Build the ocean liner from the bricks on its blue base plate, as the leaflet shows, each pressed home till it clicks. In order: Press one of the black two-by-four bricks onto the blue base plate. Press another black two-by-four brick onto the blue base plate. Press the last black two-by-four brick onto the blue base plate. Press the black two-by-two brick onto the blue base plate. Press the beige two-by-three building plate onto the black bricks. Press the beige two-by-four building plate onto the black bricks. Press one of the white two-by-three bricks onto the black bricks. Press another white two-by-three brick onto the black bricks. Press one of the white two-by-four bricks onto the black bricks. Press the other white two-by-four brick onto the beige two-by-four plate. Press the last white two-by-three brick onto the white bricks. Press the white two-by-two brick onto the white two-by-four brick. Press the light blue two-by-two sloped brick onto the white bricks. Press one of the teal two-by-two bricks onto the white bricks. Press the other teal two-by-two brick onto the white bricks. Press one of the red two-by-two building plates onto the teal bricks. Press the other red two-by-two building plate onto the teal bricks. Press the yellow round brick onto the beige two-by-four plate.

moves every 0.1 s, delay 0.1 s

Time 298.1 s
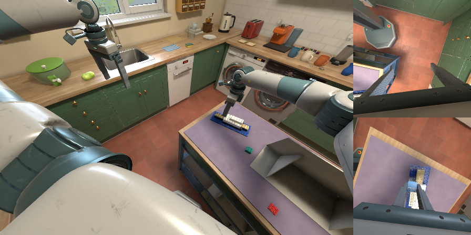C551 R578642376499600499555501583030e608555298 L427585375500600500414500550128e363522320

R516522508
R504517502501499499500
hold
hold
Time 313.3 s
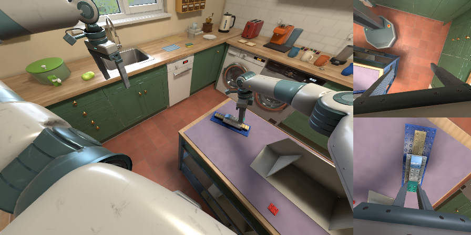C551 R602647366526595483554501584031e605557299 L427585375500600500414500550128e363522320

hold
R500500498
R500501498
hold
hold
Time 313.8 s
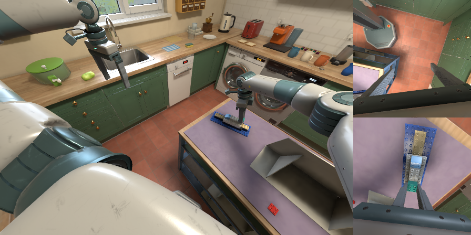C551 R602648366526595483554501584031e605557299 L427585375500600500414500550128e363522319

R500499499
hold
hold
hold
R500499498500500500515
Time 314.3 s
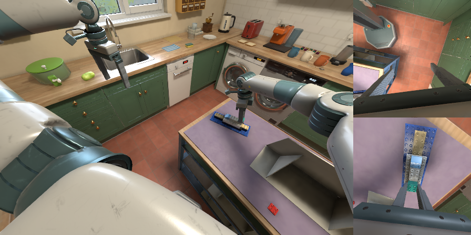C551 R602648367526595483554501584031e605557299 L427585375500600500414500550128e363522320

R500499498500500500513
hold
hold
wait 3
R500496498
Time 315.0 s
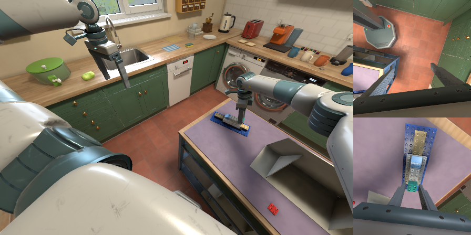C551 R602648367526595483554501584044e605557299 L427585375500600500414500550128e363522320

R501492498
R501482498
R501474498
R501476498
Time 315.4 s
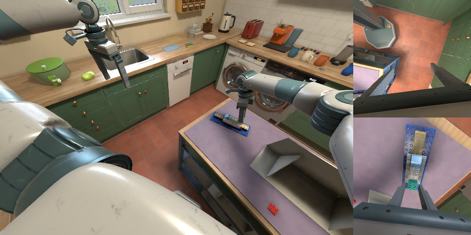C551 R602645367526595483554501584044e606556299 L427585375500600500414500550128e363522320

hold
hold
hold
hold
